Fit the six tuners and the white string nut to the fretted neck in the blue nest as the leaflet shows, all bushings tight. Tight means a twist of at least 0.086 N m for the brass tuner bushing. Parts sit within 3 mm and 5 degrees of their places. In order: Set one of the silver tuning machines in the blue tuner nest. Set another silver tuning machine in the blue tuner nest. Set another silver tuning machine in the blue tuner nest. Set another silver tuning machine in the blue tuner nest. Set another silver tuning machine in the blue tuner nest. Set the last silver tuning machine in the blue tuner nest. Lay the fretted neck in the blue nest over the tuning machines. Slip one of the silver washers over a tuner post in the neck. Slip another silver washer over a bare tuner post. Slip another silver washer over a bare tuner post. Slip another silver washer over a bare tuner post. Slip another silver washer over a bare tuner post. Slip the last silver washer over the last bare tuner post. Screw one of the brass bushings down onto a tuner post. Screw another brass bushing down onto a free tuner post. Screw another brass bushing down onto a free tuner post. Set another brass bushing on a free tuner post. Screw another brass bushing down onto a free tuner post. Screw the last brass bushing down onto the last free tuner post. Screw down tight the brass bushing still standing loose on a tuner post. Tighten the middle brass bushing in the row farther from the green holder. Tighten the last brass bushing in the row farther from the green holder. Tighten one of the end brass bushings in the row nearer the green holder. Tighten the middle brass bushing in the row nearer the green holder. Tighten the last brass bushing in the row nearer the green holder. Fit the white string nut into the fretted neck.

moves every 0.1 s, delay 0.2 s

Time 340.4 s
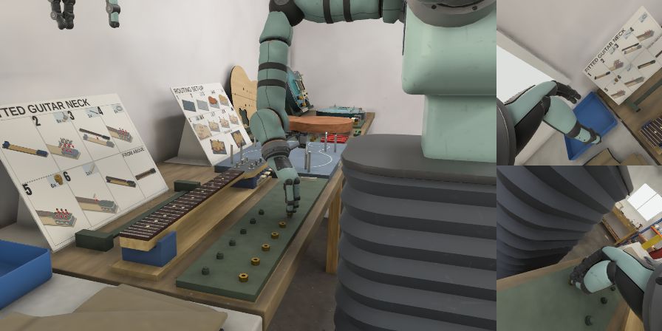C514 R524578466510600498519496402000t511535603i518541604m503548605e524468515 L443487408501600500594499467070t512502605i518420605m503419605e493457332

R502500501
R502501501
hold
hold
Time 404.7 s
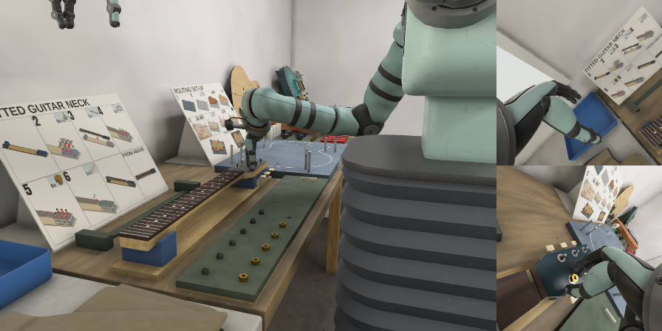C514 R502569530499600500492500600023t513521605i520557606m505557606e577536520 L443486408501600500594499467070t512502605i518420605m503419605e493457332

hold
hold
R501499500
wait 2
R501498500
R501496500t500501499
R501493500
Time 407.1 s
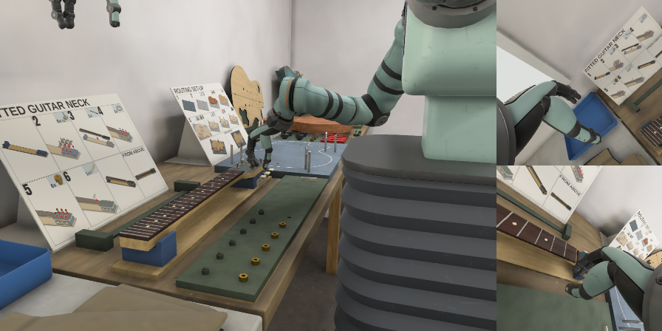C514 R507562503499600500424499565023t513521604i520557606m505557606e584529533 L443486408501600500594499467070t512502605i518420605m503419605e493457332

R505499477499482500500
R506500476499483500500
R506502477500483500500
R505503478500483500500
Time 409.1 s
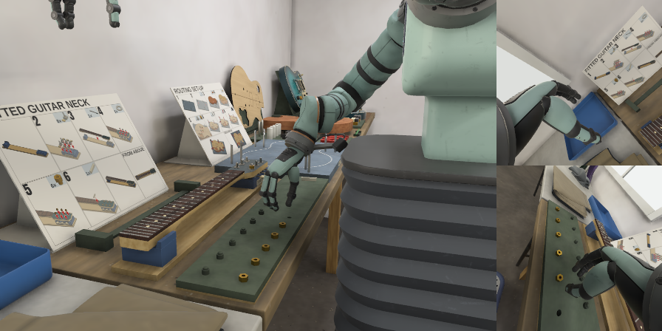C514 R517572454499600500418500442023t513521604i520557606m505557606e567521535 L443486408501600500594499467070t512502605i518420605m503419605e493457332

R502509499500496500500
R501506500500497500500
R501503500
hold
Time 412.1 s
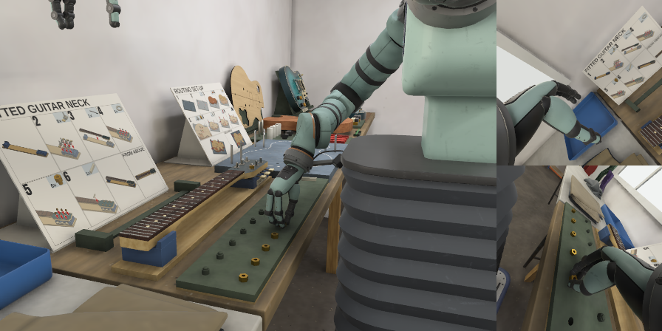C514 R517580452500600499424499434007t513529604i521548605m505549605e567522534 L443486408501600500594499467070t512502605i518420605m503419605e493457332

R501492500
R501491500
R501491501
R501491501
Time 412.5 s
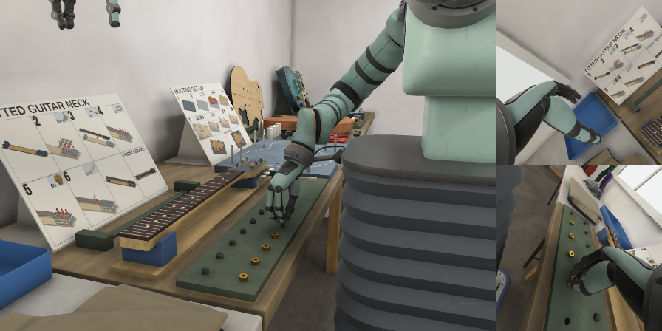C514 R517577452500600499424499435007t513529604i521548605m506549605e566521534 L443486408501600500594499467070t512502605i518420605m503419605e493457332

R500493500
R501495500
hold
R501498500
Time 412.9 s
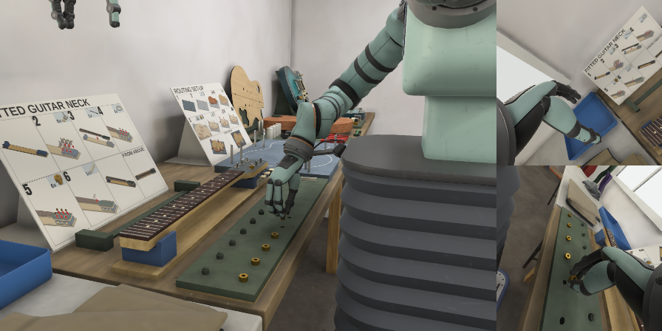C514 R517574452500600499424499434006t513529604i521548605m506549605e565520535 L443486408501600500594499467070t512502605i518420605m503419605e493457332

hold
hold
R501498503500498500500
R501497506500497500500
R499495511500495500500
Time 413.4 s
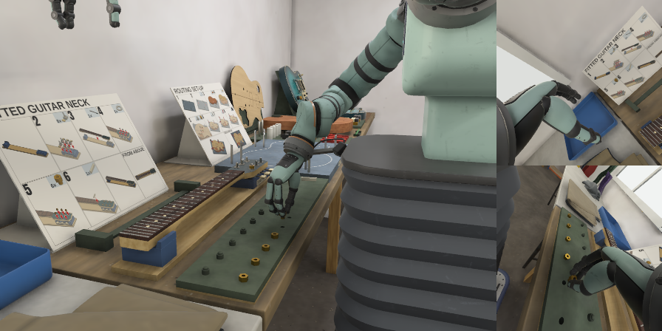C514 R517574453500600499425499434006t513529604i521548605m506549605e565519536 L443486408501600500594499467070t512502605i518420605m503419605e493457332

R498493517500492500500
R498492523500489500500
R498491528500487500500
R498489532500486500500
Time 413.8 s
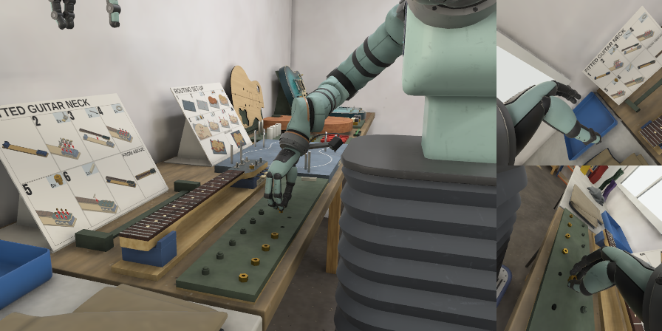C514 R516572460500600500434500425006t513529604i521548605m506549605e564510542 L443486408501600500594499467070t512502605i518420605m503419605e493457332

R497488535500484499500
R496488536500483499500e488445514
R495488536500484499500e489448509
R494488537500484500500e496462507
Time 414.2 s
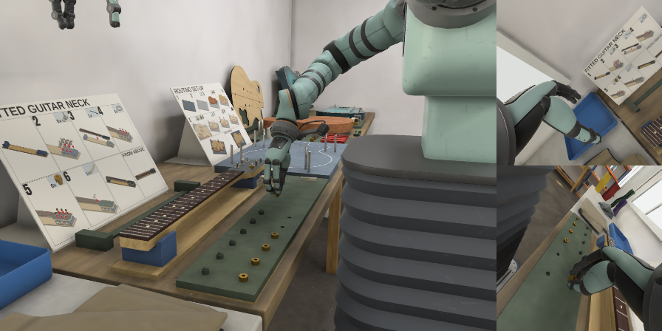C514 R515567475500600500454500411006t513529604i521548605m506548605e561490550 L443486409501600500594499467070t512502605i518420605m503419605e493457332

R494489537500483500500
R495491537500483499500
R496491537500483499500
R497493537500482500500
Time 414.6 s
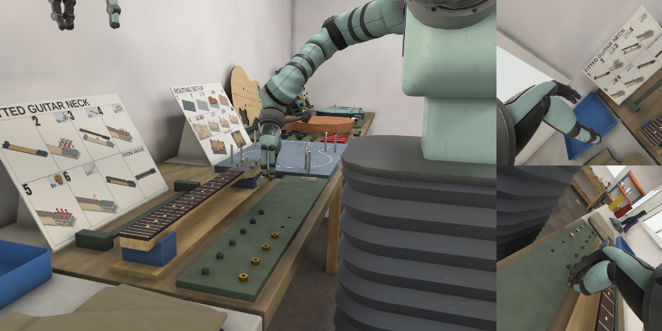C514 R512563491500600500477500403006t513530604i521548605m506548605e564480554 L443486408501600500594499467070t512502605i518420605m503419605e493458332

R496495537500482500500
R496497537500482500500
R496499537501483500500
R495500538501483499500e489502495
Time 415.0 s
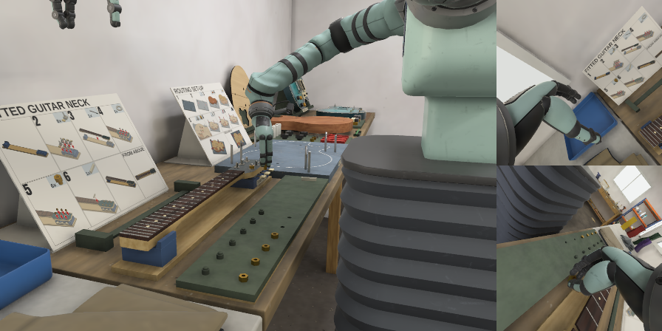C514 R510561508500600499504499400006t513530604i521548605m506548605e566482555 L443486409501600500594499467070t512502605i518420605m503419605e493457332

R495499538501482499500e486501493
R496499537501482500500e485503492
R496499535501483500500e485505492
R497500530502485500500e486509491
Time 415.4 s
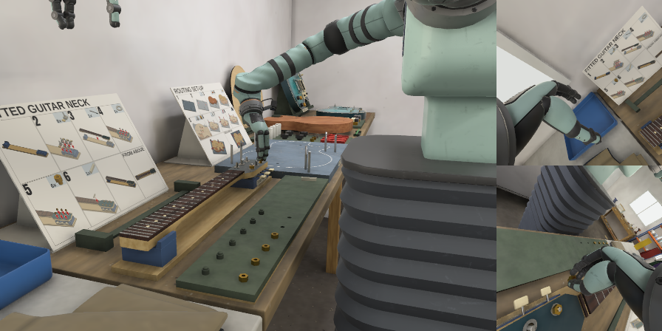C514 R507561525500600498531498405006t513530604i521548605m506548605e562483552 L443486409501600500594499467070t512502605i518420605m503419605e493457332

R497501526502487500500e488512491
R498501521502489499500e488510491
R500504514502492499500e490510492
R500502508501495500500e493507494
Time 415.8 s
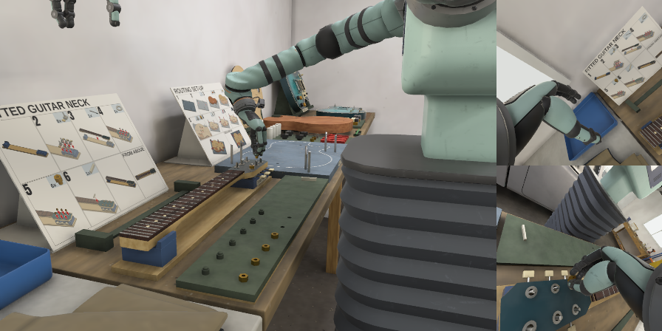C514 R506562537500600499549499413005t513530604i521548605m506548605e557487549 L443487409501600500594499467070t512502605i518420605m503419605e493458332

R501501504501497500500e496506495
R501501501501498500500
hold
R501499499
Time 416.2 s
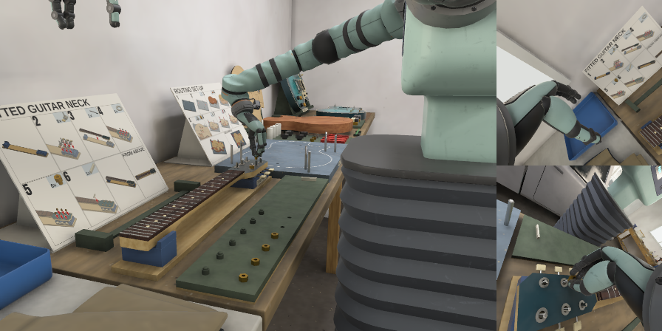C514 R506563540500600499554499416005t513530604i521548605m506548605e555489547 L443486409501600500594499467070t512502605i518420605m503419605e493457332

R501499499
hold
Rt502508497i498495498m500497499
hold
hold
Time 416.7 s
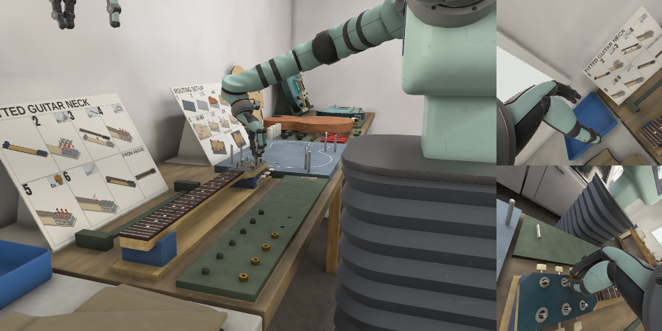C514 R505563540500600500554500416005t513530604i521548605m506548605e555489547 L443486409501600500594499467070t512502605i518420605m503419605e493457332

hold
R502498499
hold
hold
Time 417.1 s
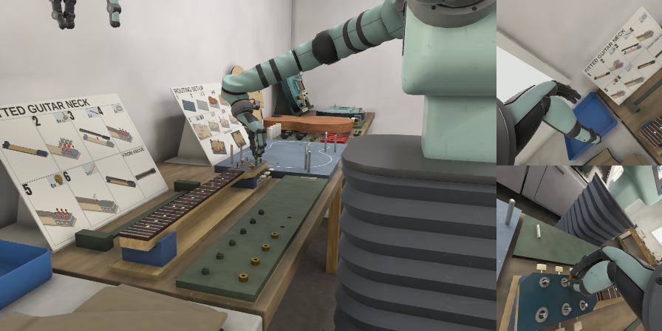C514 R506563540500600500554500416005t514530604i520548605m506548605e556489547 L443486409501600500594499467070t512502605i518420605m503419605e493457332

hold
R501499499
R501500499t500508498
R501501499
R501501499
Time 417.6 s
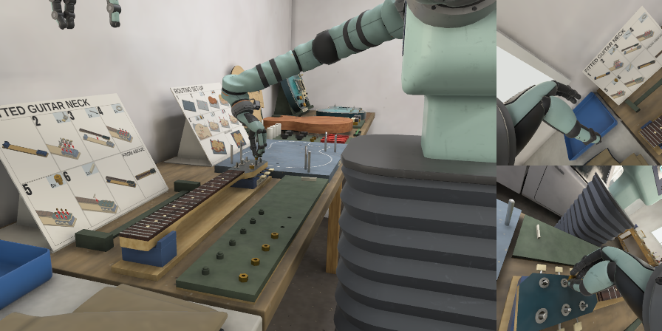C514 R506563539500600500554500416005t514530604i520548605m506548605e556489547 L443486409501600500594499467070t512502605i518420605m503419605e493457332

R501502499
R501503499
R501504499
R501504499
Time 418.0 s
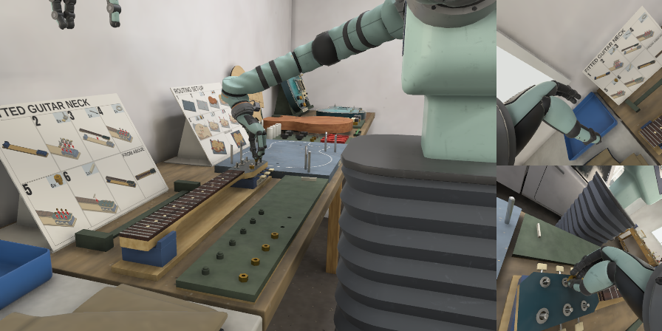C514 R506565539500600500554500416006t514530604i520548605m506548605e555490547 L443486409501600500594499467070t512502605i518420605m503419605e493457332

R501503499
R501502500e499508497
R501502499e500509497
R501502499
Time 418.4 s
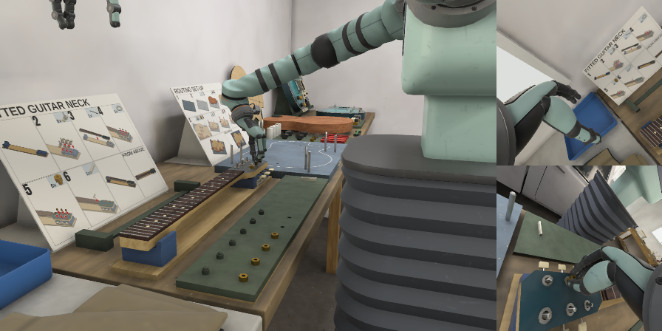C514 R506567539500600500554499416006t514530604i520548605m506548605e555493546 L443486409501600500594499467070t512502605i518420605m503419605e493457332

R502502499t499508497
R502502499500499500500
hold
hold
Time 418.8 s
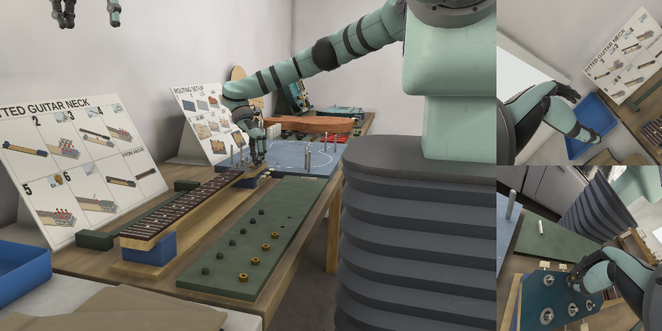C514 R506568539500600500555500416006t513529604i520548605m506547605e555494545 L443486408501600500594499467070t512502605i518420605m503419605e493457332

hold
R501500499500511500500
R501500500500522500500
R501500500500532500500
R501500499500541500500
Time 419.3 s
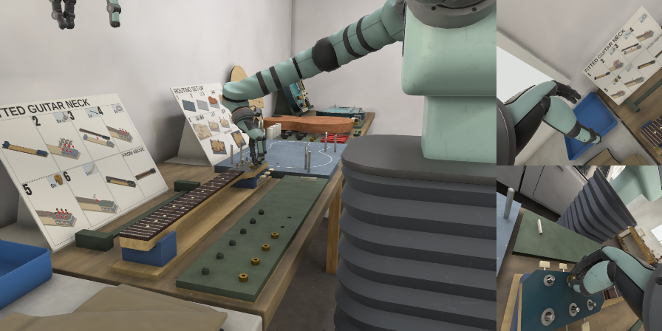C514 R506568539501600500545499411006t513529604i520547605m506547605e558494547 L443486408501600500594499467070t512502605i518420605m503419605e493457332

R501500499500544500500
R501499500500544501500e535492516
R501499500500545501500e533488514
R501500500499545500500e530487511
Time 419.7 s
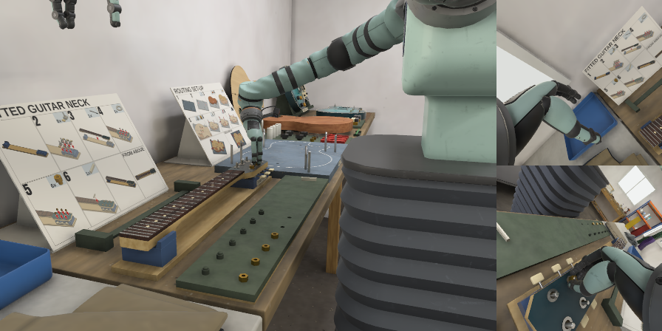C514 R505568539501600500486500401006t512529604i520547605m506548605e573492555 L443486409501600500594499467070t512502605i518420605m503419605e493457332

R501500500499544501500
R501500500500543501500
R501499500500535500500t503509497i499496499
R501499500500526501500
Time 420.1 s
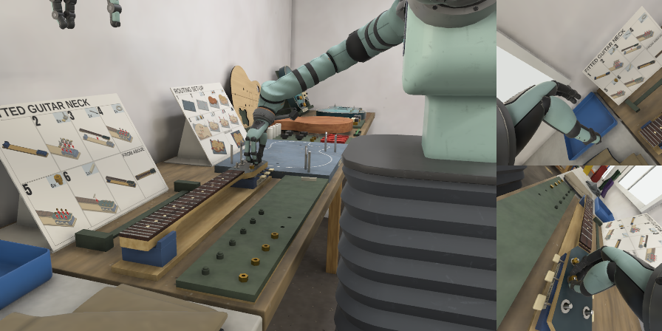C514 R505568539500600500427500432006t511529604i520547605m506548605e583484559 L443486408501600500594499467070t512502605i518420605m503419605e493457332

R501499500500523501500
R502499498499522500500
R502500496499525500500e517518500
R501500498500531500500e525534499
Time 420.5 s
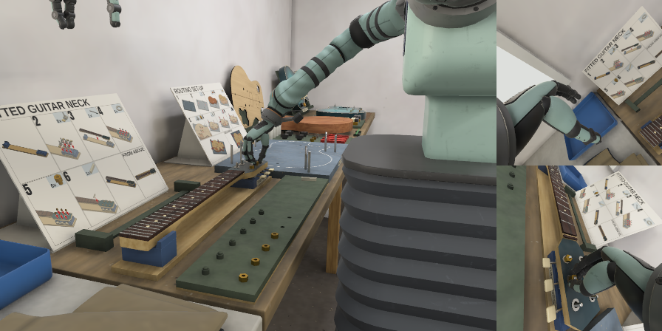C514 R505568540500600500406500467006t513529604i520548606m506548605e582476560 L443486409501600500594499467070t512502605i518420605m503419605e493457332

R502499500500536500500
R501499500500540501500
R500499499501543501500
R500499499501545500500
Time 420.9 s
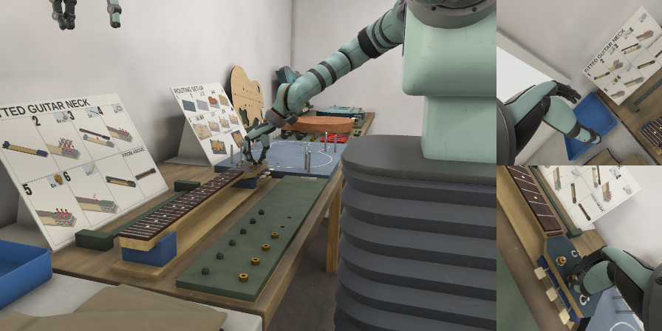C514 R505568540500600499401500516006t512530604i520548606m506549605e590490559 L444486409501600500594499467070t512502605i518420605m503419605e493458332

R500499499501545500500
R501499499501544500500
R501499499500545499500e475527483
R501499499500545499500e471525480
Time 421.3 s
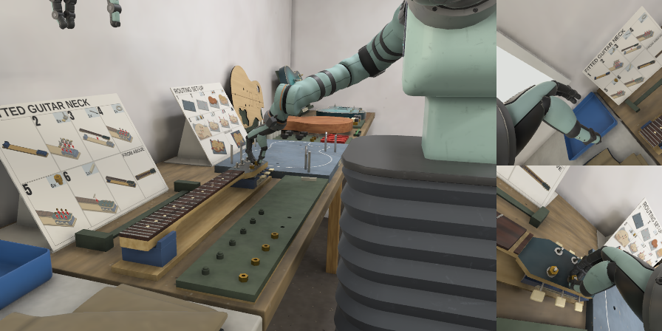C514 R505568540499600499433500574006t512530604i520548606m506549605e585503553 L443486409501600500594499467070t512502605i518420605m503419605e493458332

R500499499501541499500e473523479
R501499499501532499500e478517482
R501499499500525499500e484516483
R498497498500523500500e491539465
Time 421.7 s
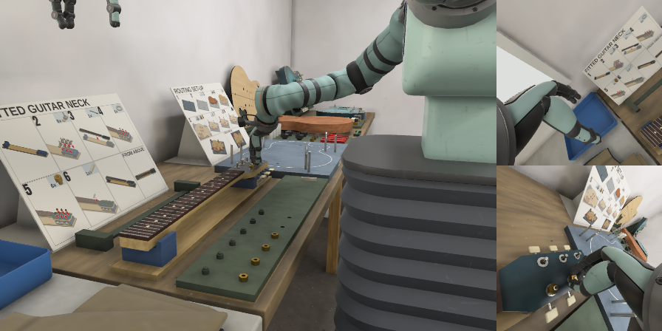C514 R505568540498600500491500600006t512530604i520548606m506549605e575512546 L443486409501600500594499467070t512502605i518420605m503419605e493457332

R498497498500523500500e496563436
R502499500500524499500t500504499e491559422
R506503499500519498500t500501500e488534440
R505503498501509498500t500503500
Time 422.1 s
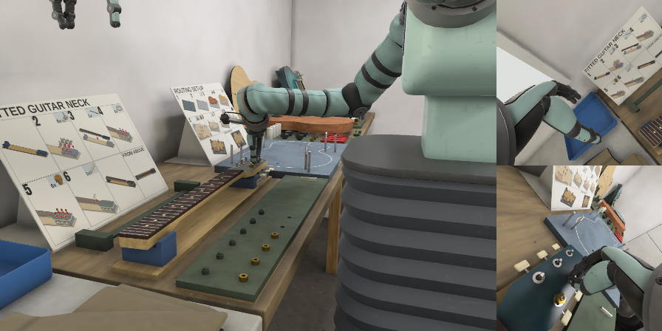C514 R504567540497600500527501596000t513535602i519545605m506549606e571533522 L443486409501600500594499467070t512502605i518420605m503419605e493457332

Ri500498499m499496498
Rt500503499
hold
Rt500501499i500499499m500497498
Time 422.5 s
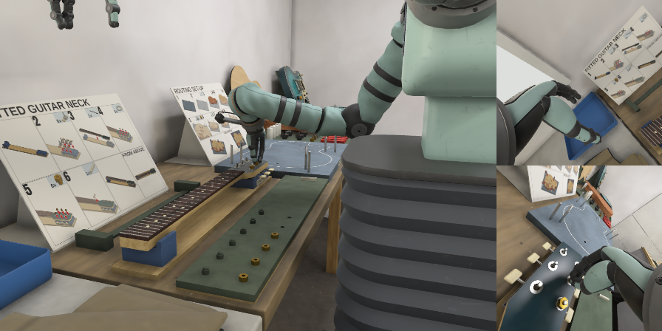C514 R505567540499600501539499592000t513535603i519544604m505549605e570536515 L443487408501600500594499467070t512502605i518420605m503419605e493457332

Rt500496501i500504501m500501500
Rt500490502i501510501m500506500
Rt499488502i501511501m500508500
Rt499486503i501511501
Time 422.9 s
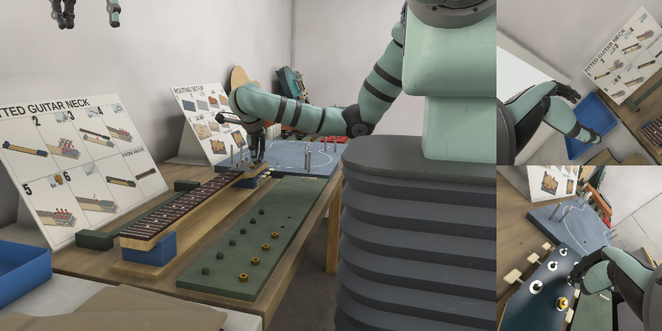C514 R505568540499600501539499592002t513534602i520547605m505549605e570536515 L443486408501600500594499467070t512502605i518420605m503419605e493457332

Rt499485502i500505500
Rt499485502
Rt499485502
R501501499499495499500t500497501
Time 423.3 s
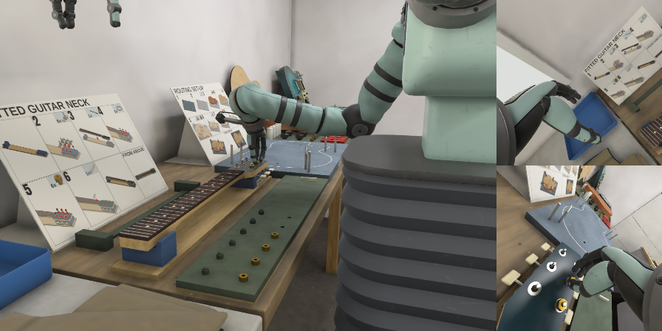C514 R505568540499600501539499592021t513522604i520557605m505556605e570536515 L443486408501600500594499467070t512502605i518420605m503419605e493457332

R502500500499488500500t500503500e510496515
R502500500500481500500t500505500e516495520
R502499500500475500500e519491527
R502499501499467500500t500502500
